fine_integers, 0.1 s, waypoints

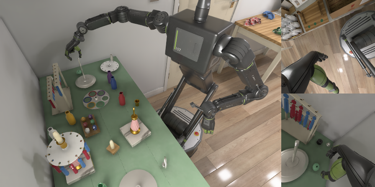R 446 -685 918, -1 1 -100, 91 -41 -1, 52, tips 15 13 125, 24 80 125, 6 80 125, -10 40 66, -21 39 59. L 84 267 698, -78 7 -62, -62 -20 76, 96, tips 15 12 123, 21 -106 124, 4 -106 125, -13 -107 122, -28 -104 102. Base. Camera 830 400 1630, -48 -49 -73, -71 70 -1
44586,-68541,91824,-26216,-17003,7,5175,1495,1336,12452,2354,8001,12524,632,8020,12516,-978,3975,6617,-2128,3891,5937,8398,26727,69837,18715,-15854,-9629,9600,1505,1199,12309,2109,-10567,12423,399,-10620,12530,-1253,-10691,12154,-2813,-10437,10222,0,0,0

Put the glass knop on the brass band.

44407,-69738,89185,-25829,-17542,-176,5196,1510,1341,12458,2401,8018,12523,629,8075,12527,-983,3973,6626,-2129,3908,5883,8443,26775,69819,18666,-16010,-9531,9600,1505,1199,12309,2109,-10564,12424,399,-10618,12530,-1253,-10690,12154,-2813,-10437,10222,18,17,5
